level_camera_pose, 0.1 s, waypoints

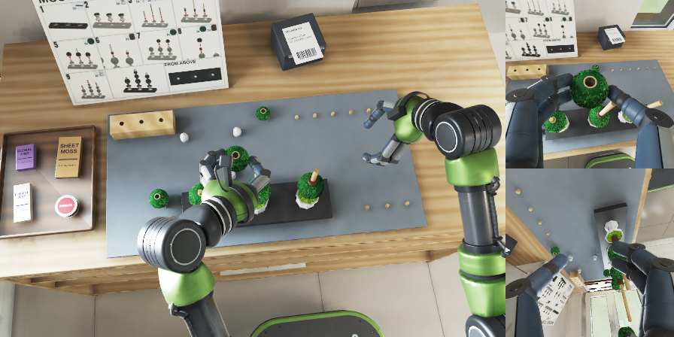R 238 846 356, -42 91 0, -2 -1 -100, 56, tips 0 -37 146, 12 36 147, -12 36 147. L -34 759 278, 6 61 79, 100 1 -8, 39, tips 0 29 145, 12 -28 147, -12 -28 147. Camera 1082, -1 94 33, 100 1 0
R559711339458591500498499400056t500500500i500500500m500500500 L491690320506561579600501492039t500500500i500500500m500500500

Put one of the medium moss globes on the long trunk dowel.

R563710342451587499502500400056 L500689317506560580600500493025t500492498i500506499m500505499
